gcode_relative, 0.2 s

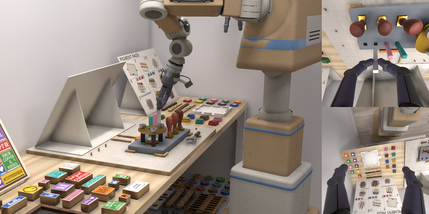R 286 -196 401, 0 0 -100, 0 100 0, 126, tips 0 -74 146, 0 74 147. L 353 273 134, 33 5 -94, -20 98 -2, 6, tips 0 12 145, 0 -10 146. Base. Camera -598 1701 540, 54 -81 -23, -83 -56 1

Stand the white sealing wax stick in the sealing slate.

T2 G91 G1 X-0.1 Y0.4 Z-0.9 A0.0 B0.0 C0.0 S0.0
T2 M100 (index) 0.0 1.0 -0.8
